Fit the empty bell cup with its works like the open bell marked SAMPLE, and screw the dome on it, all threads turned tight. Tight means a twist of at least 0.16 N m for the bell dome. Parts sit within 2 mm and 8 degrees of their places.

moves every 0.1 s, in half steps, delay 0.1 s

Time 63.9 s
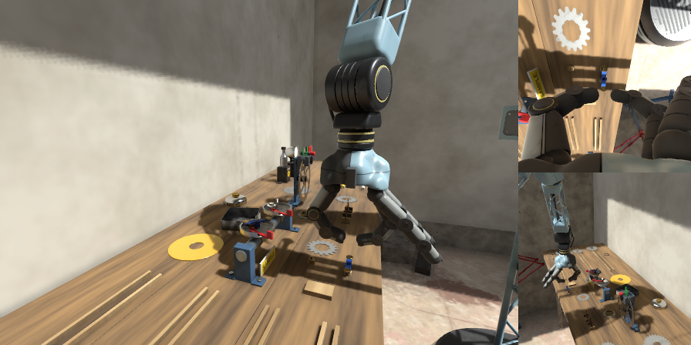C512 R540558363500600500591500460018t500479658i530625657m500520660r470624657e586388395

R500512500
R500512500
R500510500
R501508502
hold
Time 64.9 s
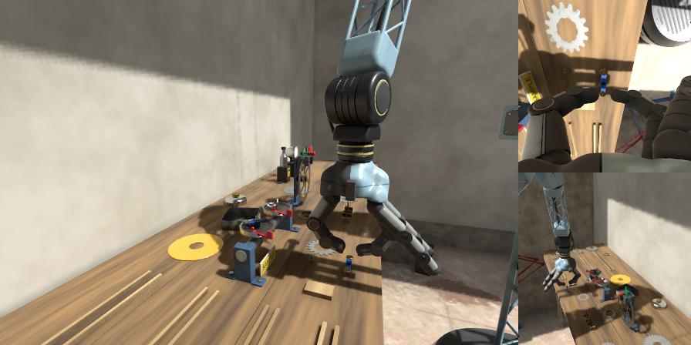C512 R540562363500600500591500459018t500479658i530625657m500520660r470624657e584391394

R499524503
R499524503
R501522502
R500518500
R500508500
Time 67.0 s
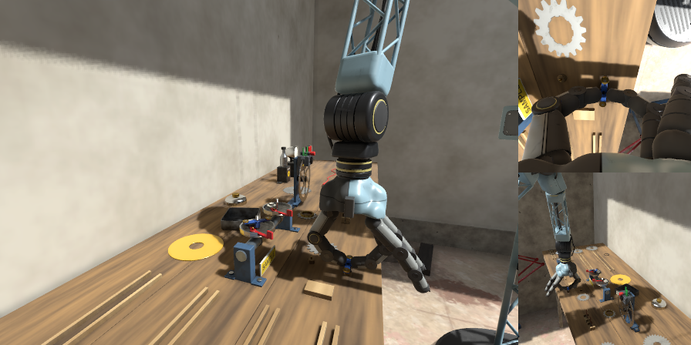C512 R540569364500600500591500459006t500483657i530617663m500513660r470614665e580396392

Ri500497502r500495503
R500494500
R500482500i500497502
R500466500
R498450501i500497502
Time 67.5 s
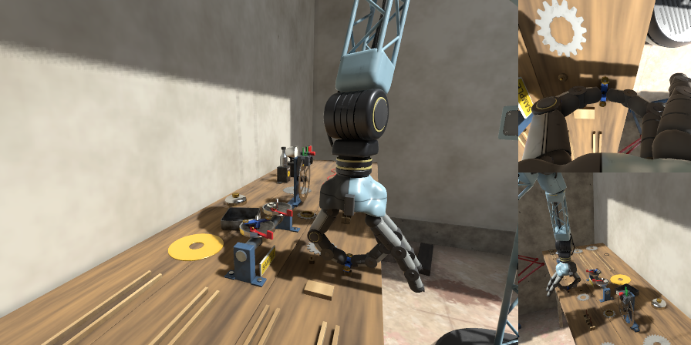C512 R540568364500600500591500459006t500483657i530613667m500513660r470608669e581395392

R494438508
R488424515t500504498i500496502m500494497r500497502
R475420532i500495503r500495503
R459424551499498498500t500505498i500493504m500493497r500494504
R444440569i500492505m500493496r500493504
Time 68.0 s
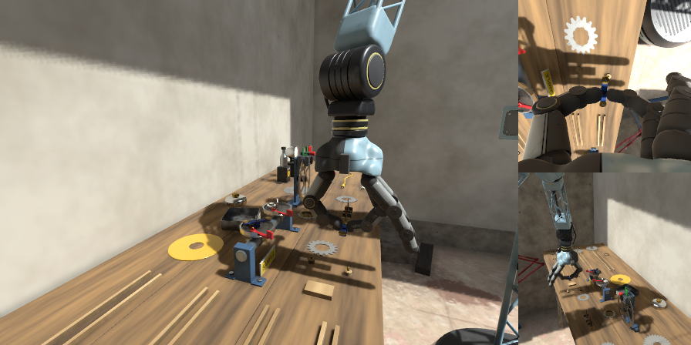C512 R537550367500600500591500460006t500483657i530608670m500513660r470605671e591384401

R434464583i500493504m500492496r500493504
R431484586498498501500i500494503r500494503
R433496585
R440500576500498500500i500497501r500497501e487526536
R449502565i500497501e488524526
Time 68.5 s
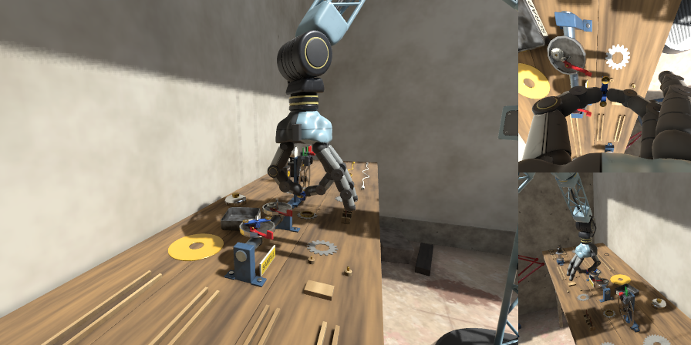C512 R520540389500600499592499461006t500484657i530598675m500513660r470597676e592387418

R459502551e490520525
R468500541e493516522
R478502529
R488508513
R494508506
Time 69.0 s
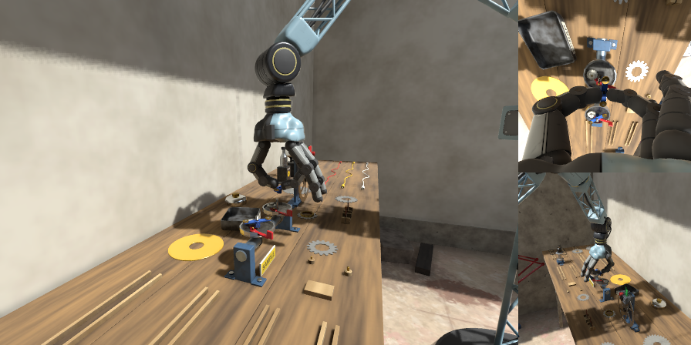C512 R510541402501600499592499462006t500484657i530595676m500513660r470595676e590392425

R497510503501498502500
R499510503
R502512499
R502510499
hold
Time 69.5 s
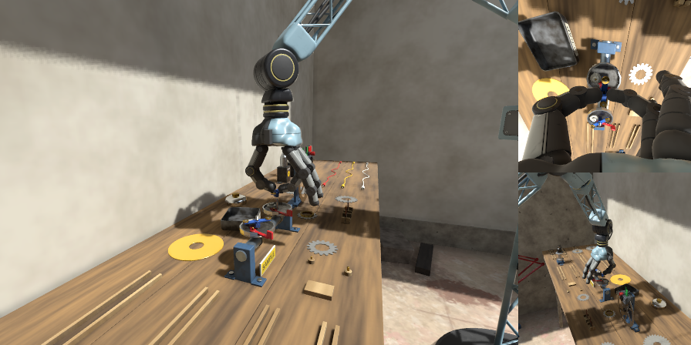C512 R509543403500600499593500463006t500484657i530595676m500513660r470595676e588394425

hold
hold
R500502500500502500500
R499506503
R499508504
R499510504
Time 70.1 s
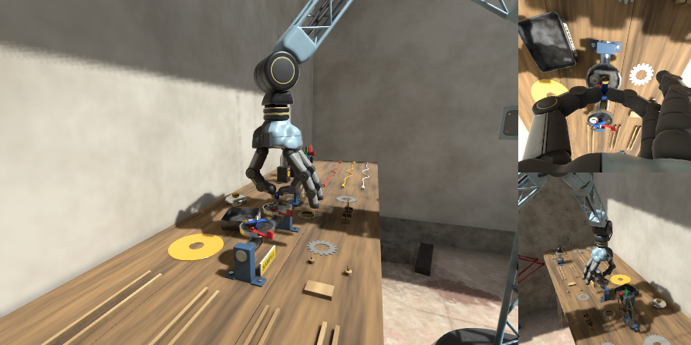C512 R509545403500600499592500462006t500484657i530595676m500513660r470595676e588395425

R500498500
hold
hold
R498500501
hold
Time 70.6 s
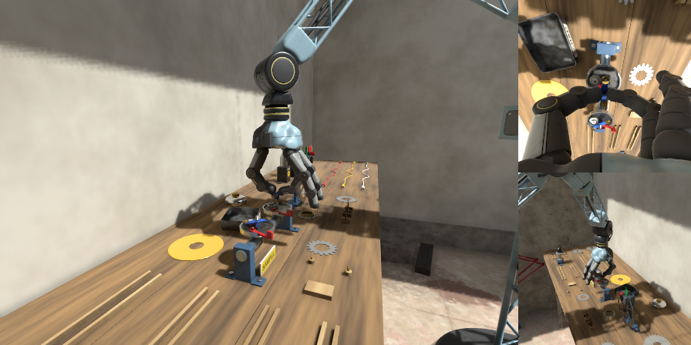C512 R509545404500600499592500462006t500484658i530595676m500513660r470595676e588395425

hold
R501496502
R501490502
R501490502
R500494500
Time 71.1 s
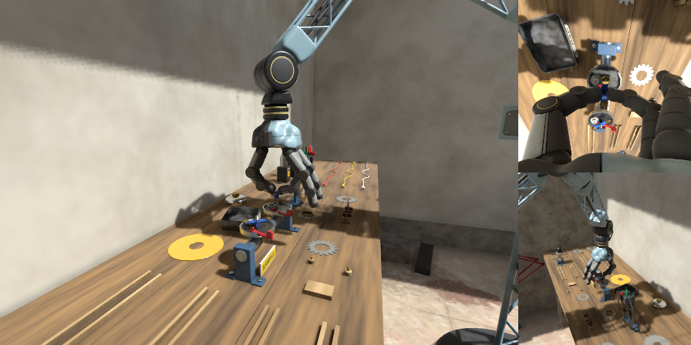C512 R509544404500600499592500462006t500484658i530595676m500513660r470595676e588394425

hold
R500498500
hold
hold
Ri500499500m500491495
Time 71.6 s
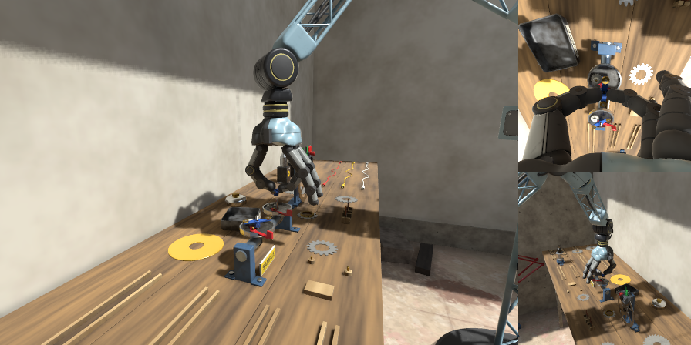C512 R508543404500600499592500462006t500484658i530595676m500513660r470595676e589394425

R502504499
R502510499
R499512498502502499500
R499512498
R500510500
R501512502
